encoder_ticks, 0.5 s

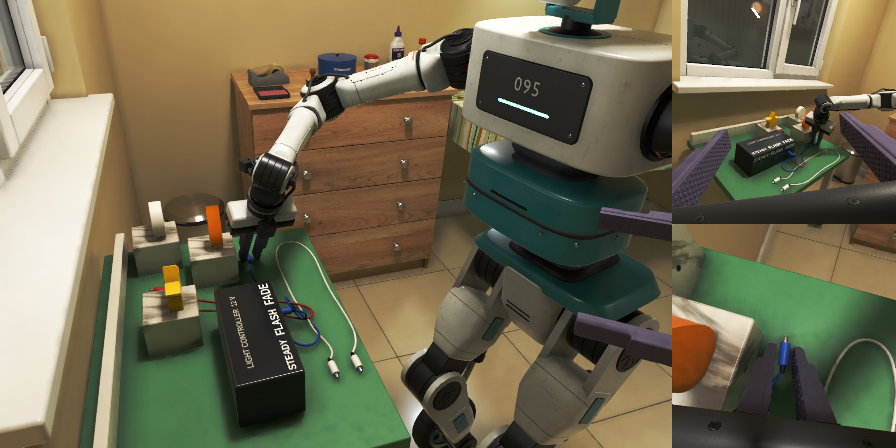R joints 61 47 -79 95 -131 98 141, 477 -360 761, 6 -44 -90, -100 3 -8, 19. L joints -13 30 55 126 -57 87 -24, 335 292 1081, 53 -85 -7, -79 -51 34, 128. Torso joints 330. Base. Camera 769 523 1366, -43 -75 -50, -87 49 2
2737,2578,1151,3129,557,3168,3652,19,1896,2387,2672,3481,1398,3039,1771,128,330,0,0,2048

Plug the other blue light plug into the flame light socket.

2732,2576,1148,3124,551,3161,3653,0,1896,2388,2672,3481,1397,3039,1771,128,329,0,0,2048
